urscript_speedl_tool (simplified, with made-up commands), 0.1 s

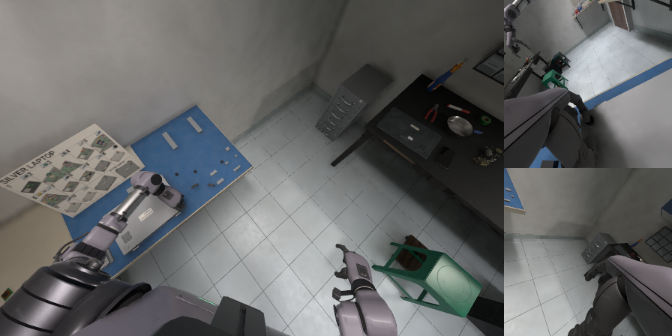R 336 732 -95, 0 100 0, 32 0 95, 56, tips 15 -2 124, 25 95 126, 5 44 74, -11 40 66, -27 38 60. L -390 877 149, -6 100 7, -81 -9 58, 12, tips 16 -27 108, 23 -64 107, 5 -43 74, -11 -40 66, -27 -38 59. Base. Head 19 69. Camera 1710, 0 93 36, 100 0 0

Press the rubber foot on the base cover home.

right: speedl(in_tool([0.000, 0.000, 0.000, 0.00, 0.00, 0.00]), a=5)
right: rq_move(106)
right: set_thumb([0.000, 0.000, 0.000])
right: set_index([0.000, 0.000, 0.000])
right: set_middle([0.000, 0.000, 0.000])
right: set_ring([0.000, 0.000, 0.000])
right: set_little([0.000, 0.000, 0.000])
left: speedl(in_tool([0.000, 0.000, 0.000, 0.00, 0.00, 0.00]), a=5)
left: rq_move(223)
left: set_thumb([0.000, 0.000, 0.000])
left: set_index([0.000, 0.000, 0.000])
left: set_middle([0.000, 0.000, 0.000])
left: set_ring([0.000, 0.000, 0.000])
left: set_little([0.000, 0.000, 0.000])
set_base([0.000, 0.000, 0.00])
set_head([0.00, 0.00])
